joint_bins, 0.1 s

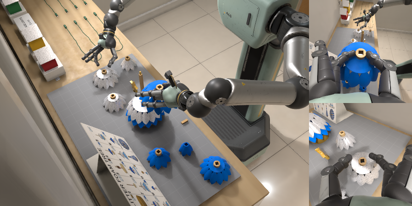R joints 47 68 -58 85 -29 22 149, 668 -348 117, 60 62 -50, 72 -69 0, 42, tips 0 -31 145, 23 102 129, 0 29 147, -23 101 130. L joints 95 46 -73 73 -71 47 137, 636 144 382, 3 -87 -50, -100 -4 1, 22, tips 0 22 144, 23 -89 140, 0 -18 146, -23 -78 145. Torso joints 679. Base. Camera 1008 752 1236, -30 -53 -80, -84 54 -5

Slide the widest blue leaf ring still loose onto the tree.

128 128 128 127 128 129 128 84 128 128 128 128 128 128 128 128 128 128 128 128 130 126 128 127 127 129 128 15 128 128 128 128 128 128 128 128 128 128 128 128 128 128 128 128
